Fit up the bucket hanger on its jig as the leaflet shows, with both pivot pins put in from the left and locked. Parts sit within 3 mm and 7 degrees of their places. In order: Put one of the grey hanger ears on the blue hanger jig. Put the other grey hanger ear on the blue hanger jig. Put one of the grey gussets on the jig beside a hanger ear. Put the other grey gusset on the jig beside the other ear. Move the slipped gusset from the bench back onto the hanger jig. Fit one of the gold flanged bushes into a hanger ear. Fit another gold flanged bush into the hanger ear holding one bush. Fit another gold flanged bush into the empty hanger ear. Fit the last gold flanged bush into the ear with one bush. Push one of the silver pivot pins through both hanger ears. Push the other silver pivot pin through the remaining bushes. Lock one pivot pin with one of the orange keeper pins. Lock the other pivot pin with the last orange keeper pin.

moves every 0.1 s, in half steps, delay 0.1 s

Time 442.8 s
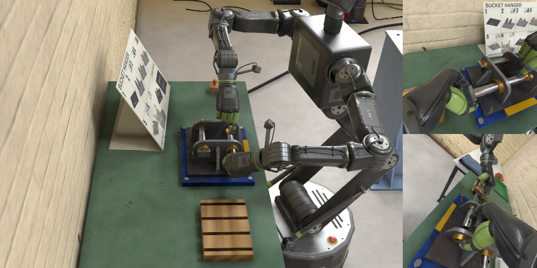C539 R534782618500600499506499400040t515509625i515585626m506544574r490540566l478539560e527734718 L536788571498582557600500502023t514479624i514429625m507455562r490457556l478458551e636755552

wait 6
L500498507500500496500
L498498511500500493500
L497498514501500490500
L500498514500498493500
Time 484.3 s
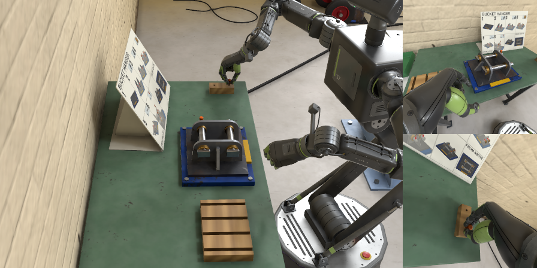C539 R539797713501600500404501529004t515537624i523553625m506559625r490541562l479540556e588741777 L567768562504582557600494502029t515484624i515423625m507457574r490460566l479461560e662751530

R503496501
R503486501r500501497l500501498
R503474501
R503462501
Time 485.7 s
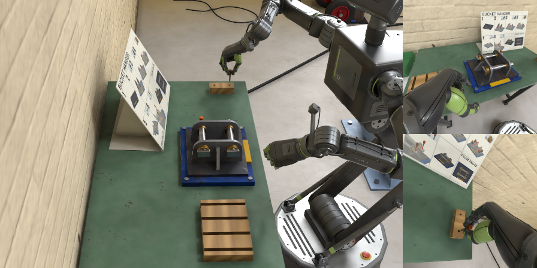C539 R539786713501600500404501529004t515537624i524552625m506559625r490542556l478542551e589738778 L567768562504582557600494502029t515484624i515423625m507457574r490460566l479461560e662751530

R498488442e449480457
R495482415e430472431
R496478401e424472416
R496478393e427476404
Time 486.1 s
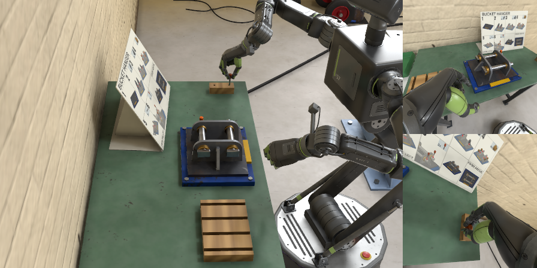C539 R538783699501600500404500529004t515537624i524552625m506559625r490542556l478542551e579734769 L567768562504582557600494502029t515484624i515423625m507457574r490460566l479461560e662751530

R496478393t500511496m500492496r500501500e436476401
R496478393499500503500t500513496i499497499m500491496e445478393
R497476395i499496499e455482393
R497478395t500514495m499490495e465482394
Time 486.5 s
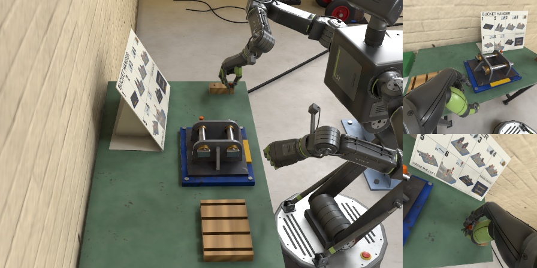C539 R537779675499600501404499529003t515537624i524552625m507559625r490543556l478542551e565729747 L567768562504582557600494502029t515484624i515423625m507457574r490460566l479461560e663751530

R495478396e475480395
R495478396e484482394
R495478396e496468391
R496478398501500502500e505468392
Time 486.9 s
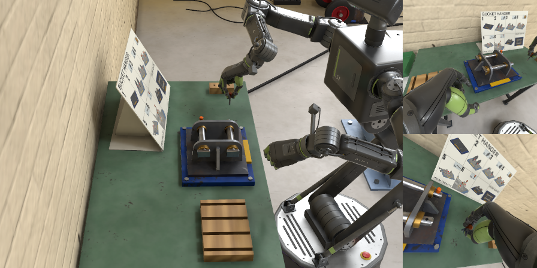C539 R535774651500600501404499529003t515538624i524552625m506559625r490543556l478542551e559725723 L568768561504582557600494502029t515484624i515423625m507457574r490460566l479461560e663751530

R496476401e509482396
R495482415e511494414
R497486436
R498490468
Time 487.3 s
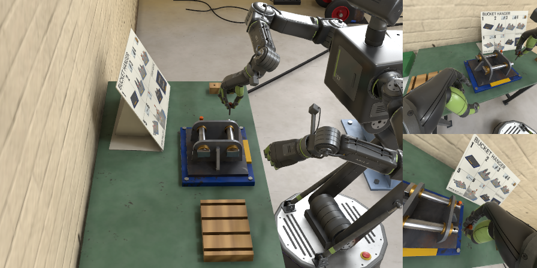C539 R534770630499600502404499529003t515538624i524551625m506559625r490543556l478542551e561720701 L568768561504582557600494502029t515484624i515423625m507457574r490460566l479461560e663751530

hold
hold
R502498503
hold
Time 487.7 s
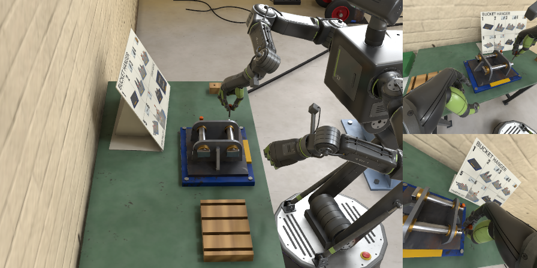C539 R534770628499600502404498529003t515538624i524551625m506559625r490543556l478542551e562720697 L568768562504582557600494502029t515484624i515423625m507457574r490460566l479461560e663751530

hold
hold
hold
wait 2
R500498504
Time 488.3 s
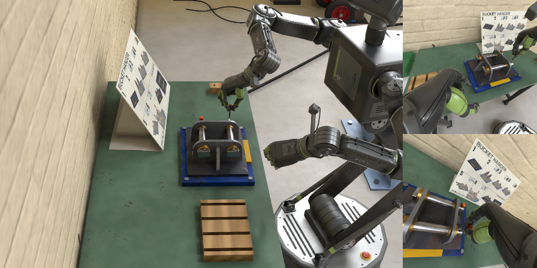C539 R534770628499600502404498529003t515538624i524551625m506559625r490543556l478542551e562720696 L568768562504582557600494502029t515484624i515423625m507457574r490460566l479461560e663751530

hold
R500498504
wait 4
R501500502
R501504502
R501508502
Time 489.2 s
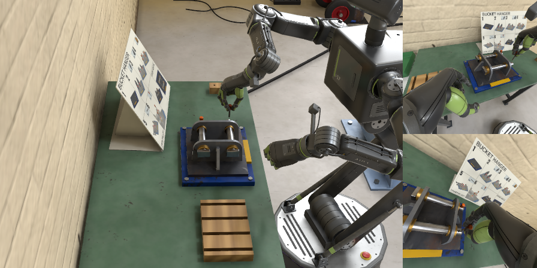C539 R534770628499600502404498529003t515538624i524551625m506559625r490543556l478542551e562720697 L568768561504582557600494502029t515484624i515423625m507457574r490460566l479461560e663751530

R501510502
R501508502
R501506502
R500506504
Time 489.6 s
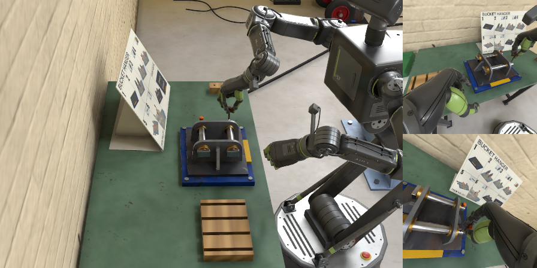C539 R533772628499600502404498529003t515538624i524551625m506559625r490543556l478542551e562722696 L568768561504582557600494502029t515484624i515423625m507457574r490460566l479461560e663751530

R499506506
R499506506
R500508504
R502508503t499513496i499497499m499489495
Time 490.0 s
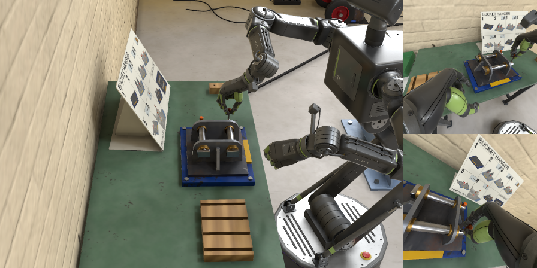C539 R533774628499600502404498529003t515538624i524551625m506559625r490543556l478542551e561723697 L568768561504582557600494502029t515484624i515423625m507457574r490460566l479461560e663751530

R502508503
R501506502
R501502502
hold
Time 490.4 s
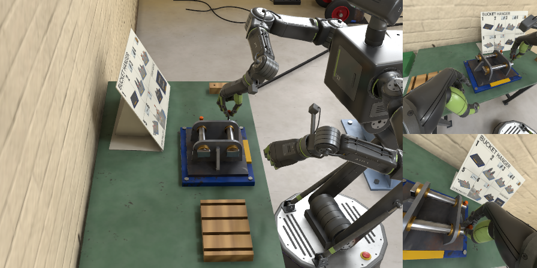C539 R533776628499600502404498529002t515538624i524551625m505559625r490543556l478542551e561724697 L568768561504582557600494502029t515484624i515423625m507457574r490460566l479461560e663751530

R502498503
hold
hold
hold
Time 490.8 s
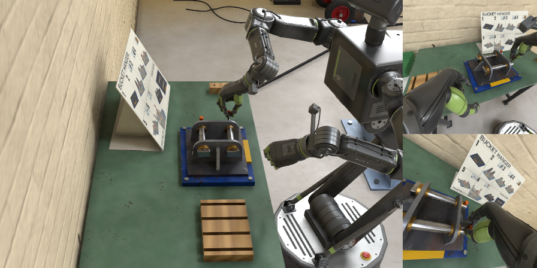C539 R533776628499600502404498529002t515538624i524551625m505559625r490543556l478542551e561724697 L568768561504582557600494502029t515484624i515423625m507457574r490460566l479461560e663751530

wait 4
R501502502
R501508502
R502512503
R504514502t498513495i499498499m500488494
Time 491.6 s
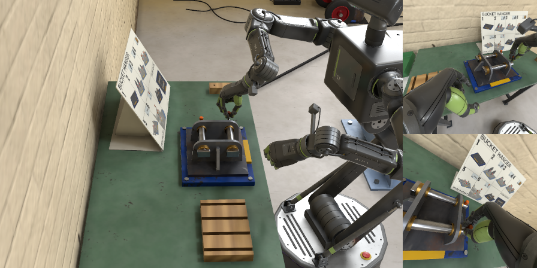C539 R533778628499600502404498529002t515538624i524551625m505559625r490543556l478542551e561725697 L568768561504582557600494502029t515484624i515423625m507457574r490460566l479461560e663751530

R504512502
R503510501
R501504502
hold
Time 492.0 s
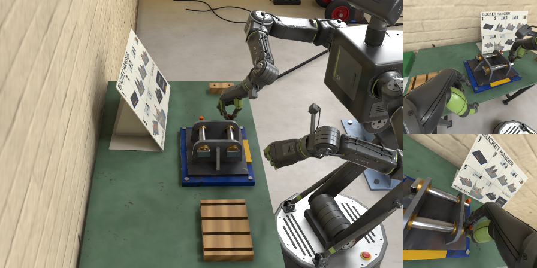C539 R533781628499600502404498529002t514538624i524551625m505559625r490543556l478542551e560726696 L568768562504582557600494502029t515484624i515423625m507457574r490460566l479461560e663751530

hold
R502498503
R502500503
R501504502
R501506502
R502508503
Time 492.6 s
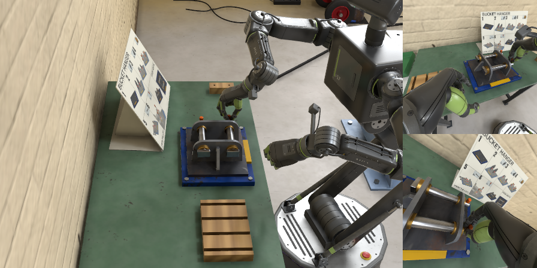C539 R533781628499600502404498529002t514538624i523551625m505559625r490543556l478542551e560727696 L568768562504582557600494502029t515484624i515423625m507457574r490460566l479461560e663751530

R502498503
hold
hold
hold
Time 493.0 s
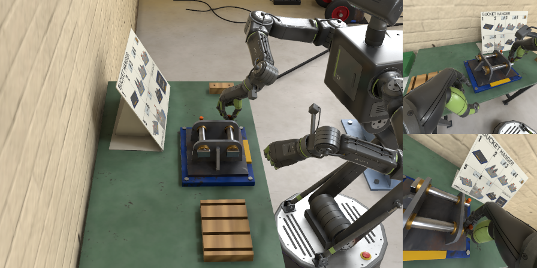C539 R533781628499600502404498529002t514538624i524551625m505559625r490543556l478542551e560727697 L568768561504582557600494502029t515484624i515423625m507457574r490460566l479461560e663751530

hold
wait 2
Rt500507498i500499500m500494497
Rt500500501i500499500m500499500
Rt500498500i500502500m500502500
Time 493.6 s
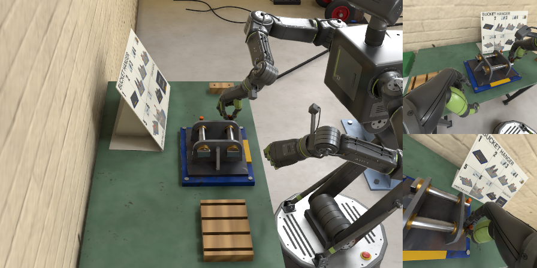C539 R533781628499600502404498529003t514537624i524551625m505560625r490543556l478542551e560727697 L568768561504582557600494502029t515484624i515423625m507457574r490460566l479461560e663751530

Rt500496500i500505500m500504500
Rt500491499i501513500m500509499r500499502l500499501
Rt501491500i500515500m500509500r500497503l501498505
Rt501494500i500510500m501503500r500498506l500499504
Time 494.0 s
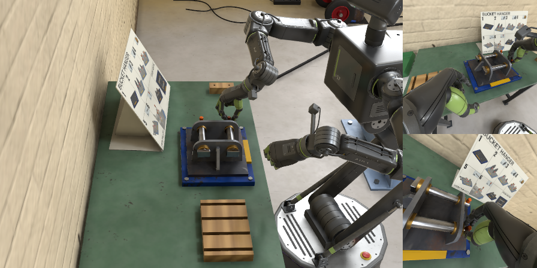C539 R533781628499600502404498529017t514531624i524559625m505566625r490542557l478541551e560727697 L568768561504582557600494502029t515484624i515423625m507457574r490460566l479461560e663751530

Rt501498500m501498500r500499504l501498504
Rl501499504
Rr500500502l501499504
Rr500500502
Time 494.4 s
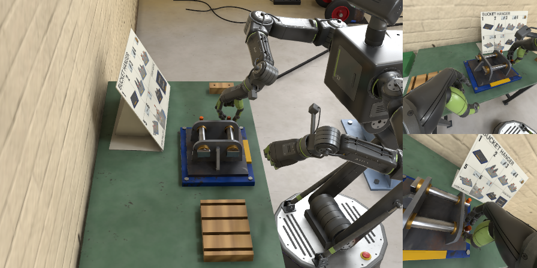C539 R533781628499600502404498529024t515527624i524566625m506566625r490540562l479539557e560727697 L568768561504582557600494502029t515484624i515423625m507457574r490460566l479461560e663751530

Rr500500502
Rr500500502l500500501
Rr500500502
Rr500500502
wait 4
R501482502
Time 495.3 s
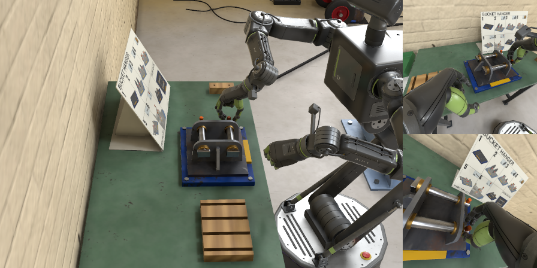C539 R533781628499600502404498529024t515527624i524566625m506566625r490540566l479539560e560727697 L568768561504582557600494502029t515484624i515423625m507457574r490460566l479461560e663751530

R502466506498500501500
R503460527491494501500
R501462549484490501500
R497472569478486502500
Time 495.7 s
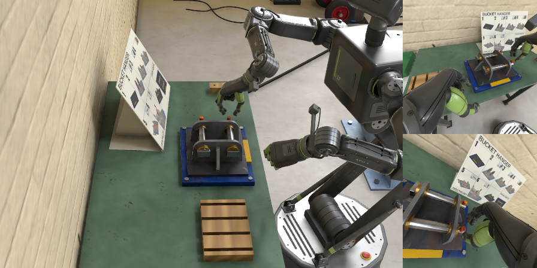C539 R533775631498600497404499526024t515527624i524566625m506566625r490540566l479539560e560724701 L568768561504582558600494502029t515484624i515423625m507457574r490460566l479461560e663751530

R496484579475484502500
R497492580474484500500e508512628
R498492578473484503500
R500490578473484503500
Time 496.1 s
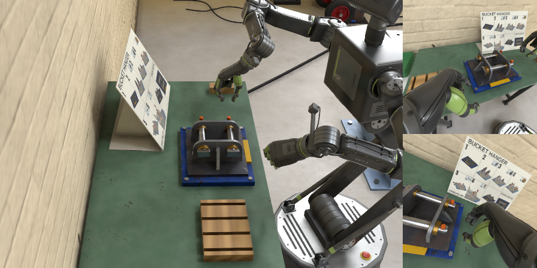C539 R532772647498598478401501515024t515527624i524566625m506566625r490540566l479539560e560726727 L567768562504582557600494502029t515484624i515423625m507457574r490460566l479461560e663751530

R500490578473482503500
R499492579473482503500
R498492578475484502500
R497494566478488500500
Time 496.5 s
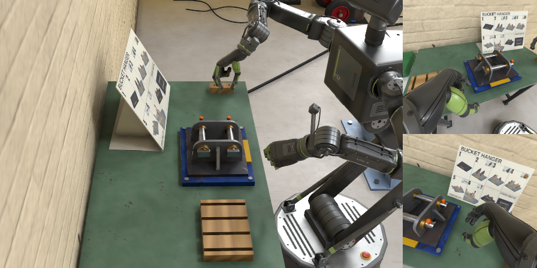C539 R532770663500591459400501501024t515527624i524566625m506566625r490540566l479539560e569733755 L568768562504582557600494502029t515484624i515423625m507457574r490460566l479461560e663751530

R497494552484490501500
R498496527489494502500
R501498509
hold
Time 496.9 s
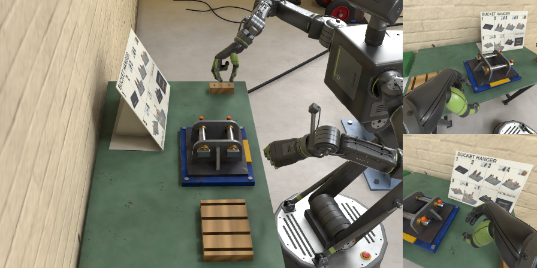C539 R532769671502586450400500495024t515527624i524566625m506566625r490540566l479539560e579738769 L568768562504582557600494502029t515484624i515423625m507457574r490460566l479461560e663751530

hold
hold
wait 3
R502500499
hold
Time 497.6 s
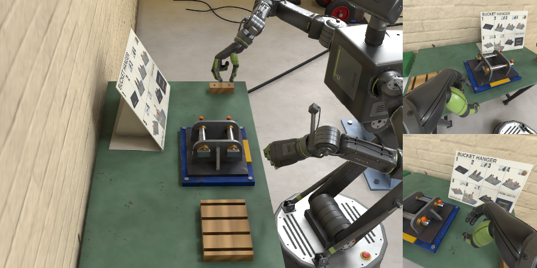C539 R532769671502586450400500495024t515527624i524566625m506566625r490540566l479539560e579738769 L568768562504582557600494502029t515484624i515423625m507457574r490460566l479461560e663751530

hold
hold
hold
hold
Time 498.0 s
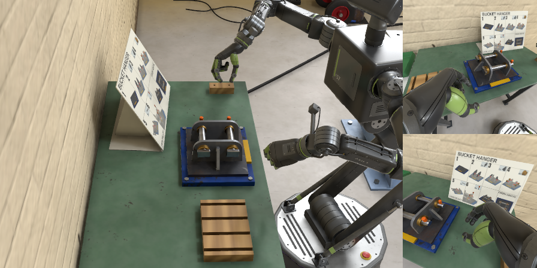C539 R532769671502586450400500495024t515527624i524566625m506566625r490540566l479539560e579738769 L567768562504582557600494502029t515484624i515423625m507457574r490460566l479461560e663751530

hold
hold
hold
hold
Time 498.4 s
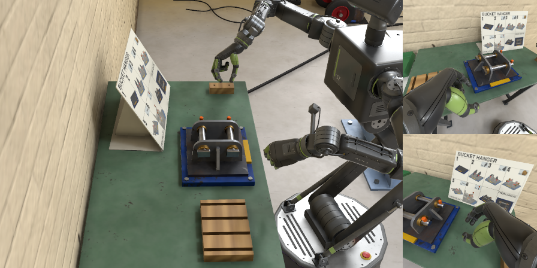C539 R532769671502586450400500495024t515527624i524566625m506566625r490540566l479539560e579738769 L567768562504582557600494502029t515484624i515423625m507457574r490460566l479461560e663751530

done
